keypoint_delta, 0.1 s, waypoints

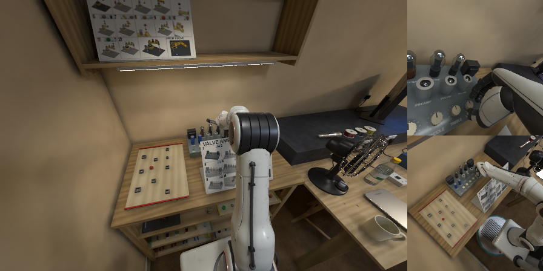R 169 633 768, -1 100 4, 56 -3 83, 26, tips 21 43 176, 34 90 178, 9 90 178, -14 57 93, -31 56 83. Base. Camera 1545, 0 61 79, 100 0 0

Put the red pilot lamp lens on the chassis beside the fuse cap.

R500494501502499498500499500t500499500i500500500m500500500r500500500l501500501 B500500500
